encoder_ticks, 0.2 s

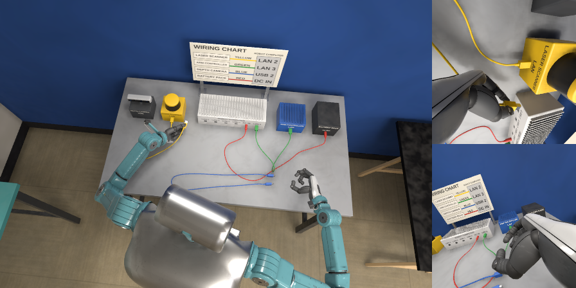R joints -11 66 9 119 97 -31 35, 449 -276 181, 15 85 -50, 99 -15 4, 8, tips 18 30 106, 18 64 108, 7 43 74. L joints 12 39 -8 109 51 -58 167, 548 279 85, 87 -49 -7, 6 -3 100, 2, tips 13 -35 125, 16 -58 126, 6 -45 63. Torso joints 339. Base. Camera -32 -104 1434, 37 14 -92, 36 -93 1
1921,2796,2154,3405,3148,1700,2444,8,18,30,106,18,64,108,7,43,74,2190,2490,1959,3285,2634,1389,3952,2,13,-35,125,16,-58,126,6,-45,63,339,0,0,2048

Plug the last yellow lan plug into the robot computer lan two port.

1921,2796,2154,3405,3148,1700,2444,9,18,30,106,18,64,108,7,43,74,2190,2490,1959,3284,2634,1389,3952,0,16,-46,121,18,-47,122,6,-45,63,339,0,0,2048
